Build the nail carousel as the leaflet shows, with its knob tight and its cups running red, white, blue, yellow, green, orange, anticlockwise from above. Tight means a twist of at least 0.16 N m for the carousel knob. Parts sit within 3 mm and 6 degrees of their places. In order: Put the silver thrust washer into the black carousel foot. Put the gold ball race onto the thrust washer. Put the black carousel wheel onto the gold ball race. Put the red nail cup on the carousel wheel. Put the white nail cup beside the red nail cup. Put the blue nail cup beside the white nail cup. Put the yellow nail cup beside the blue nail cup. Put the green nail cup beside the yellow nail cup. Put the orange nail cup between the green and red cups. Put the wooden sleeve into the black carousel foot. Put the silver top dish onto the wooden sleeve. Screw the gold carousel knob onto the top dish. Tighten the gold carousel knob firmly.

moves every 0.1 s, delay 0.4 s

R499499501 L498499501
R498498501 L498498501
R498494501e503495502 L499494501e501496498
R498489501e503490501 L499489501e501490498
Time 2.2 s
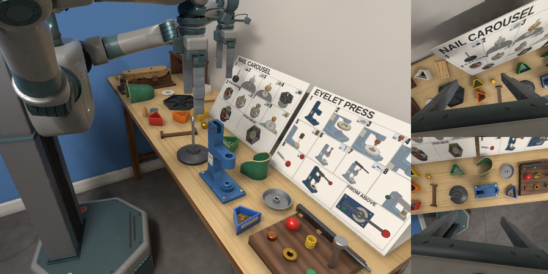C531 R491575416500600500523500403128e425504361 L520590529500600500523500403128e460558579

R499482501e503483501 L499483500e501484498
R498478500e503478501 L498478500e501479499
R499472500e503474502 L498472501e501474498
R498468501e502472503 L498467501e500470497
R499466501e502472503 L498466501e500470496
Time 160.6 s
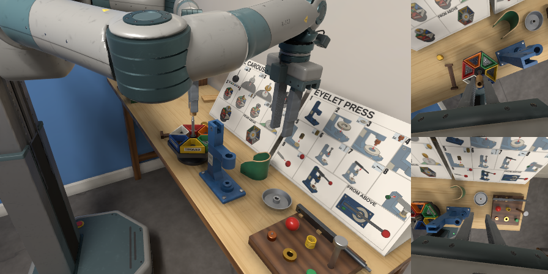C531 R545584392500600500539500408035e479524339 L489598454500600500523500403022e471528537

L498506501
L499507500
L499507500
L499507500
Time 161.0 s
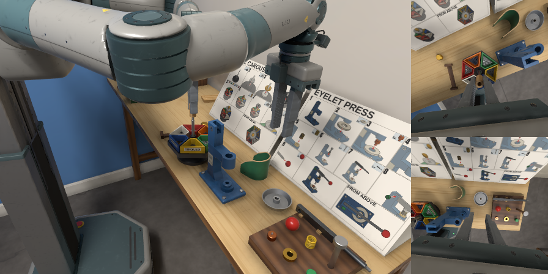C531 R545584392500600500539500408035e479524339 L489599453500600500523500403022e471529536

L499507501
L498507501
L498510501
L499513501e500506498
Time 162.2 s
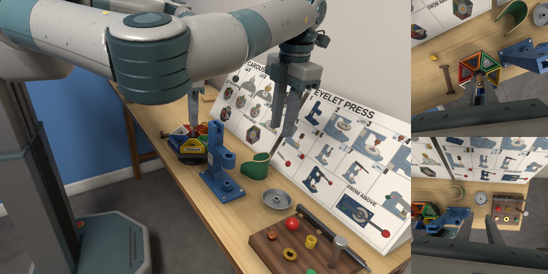C531 R545584392500600500539500408035e479525339 L489612453500600500523500403022e471535536

L498506501
L498505501
L498504501
hold
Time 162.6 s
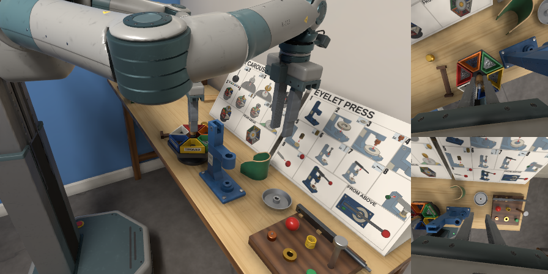C531 R545584392500600500539500408035e479525339 L489617453500600500523500403022e470539535

hold
L498500501500500500515
L498500501500500500514
L499499501
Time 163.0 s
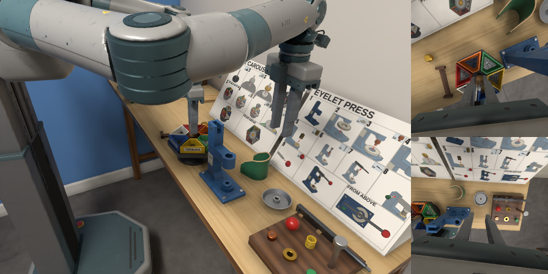C531 R545584392500600500539500408035e479525339 L489618453501600500523500403022e470540535

L499498501
hold
hold
hold
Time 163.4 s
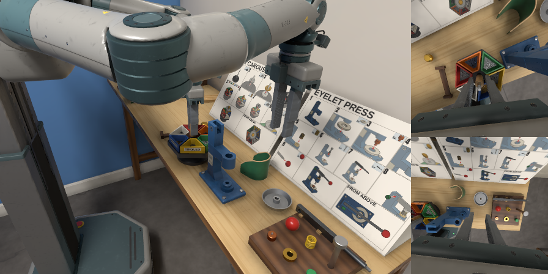C531 R545584392500600500539500408035e479525339 L489619453500600500523500403036e470540535

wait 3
L499494500
L499488500
L499475500
L498465502
L499454510e503471510
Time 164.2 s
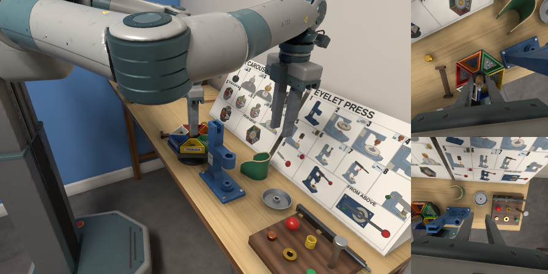C531 R545584392500600500539500408035e479525339 L489618454500600500523500403036e470540535

L500452522500500500503
L503460540
L504474557
L506485567
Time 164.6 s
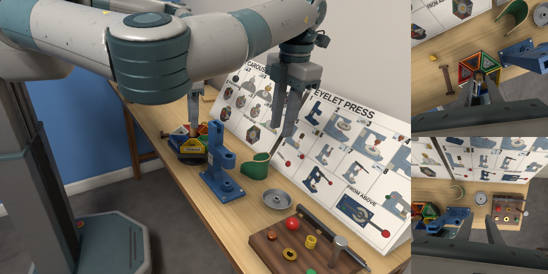C531 R545584392500600500539500408035e479525339 L489610454501600500523500403036e470536536

L507489571500500500503
L507490572e477491557
L506490571
L506490569
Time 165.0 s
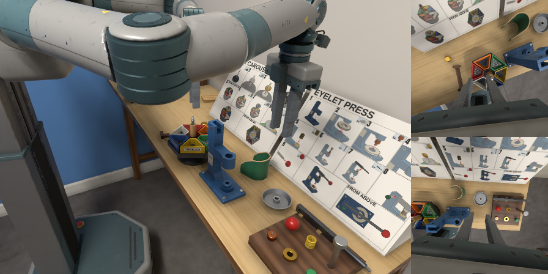C531 R545584392500600500539500408035e479524339 L491597470501600500523499403039e468527552

L506490567500500501503
L505490560
L504492551501500500500
L502494537e485493520
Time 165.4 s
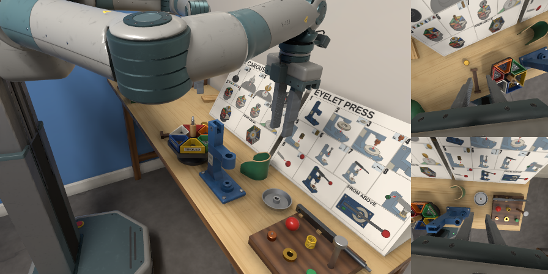C531 R545584392500600500539500408035e479525338 L494594494501600499523499403042e459524572

Re502501503 L501495524
L500497513
hold
hold
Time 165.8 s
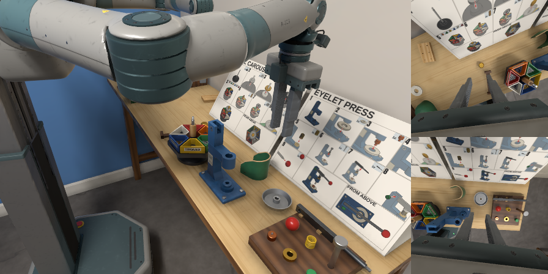C531 R545583393500600500539500408035e479525338 L496592511501600499523499403045e452523583

hold
hold
R499503501
R500508502
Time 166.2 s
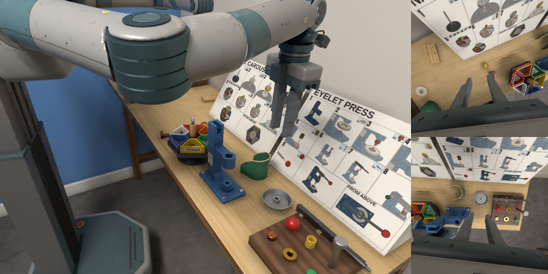C531 R545584392500600500539500408035e479525338 L497591515501600500523500403045e450522587

R502519502
R504530503
R507543504
R509552504
R509558504
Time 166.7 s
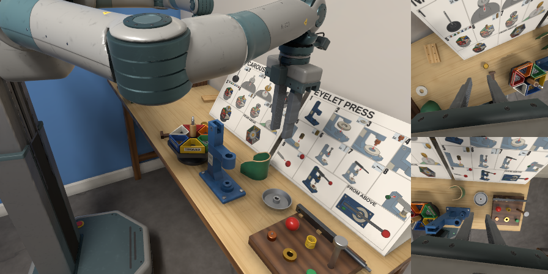C531 R546585393500600500539500408035e479525339 L497591515501600500523500403045e450522587

R509558504
R507554503
R504548502e503520513
R502543502
